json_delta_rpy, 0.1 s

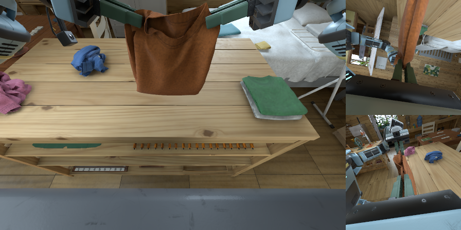R 508 -77 1164, 0 94 -34, 100 0 0, 7. L 507 75 1166, 0 -94 -34, 100 0 0, 8. Base. Head 0 55. Camera 196 1 1269, 57 0 -82, 0 -100 0

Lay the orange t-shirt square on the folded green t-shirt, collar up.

{"right": {"grip": 0.04}, "left": {"grip": 0.04}, "base": {"forward": 2.2, "left": -10.6, "turn_left": 0.0}}
